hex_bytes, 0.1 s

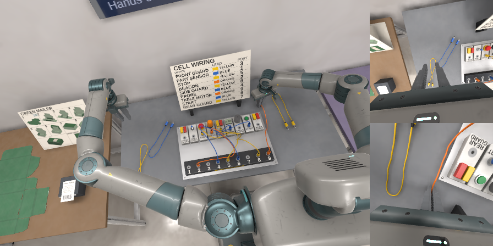R 289 1146 690, 0 100 0, -93 0 -36, 3. L -442 885 519, 0 100 0, 99 0 13, 27. Base. Camera 1163, -13 88 46, 99 15 0

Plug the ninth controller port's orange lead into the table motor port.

8907AE80F7EF7F56D1FFF800800800800800800CAD800800800
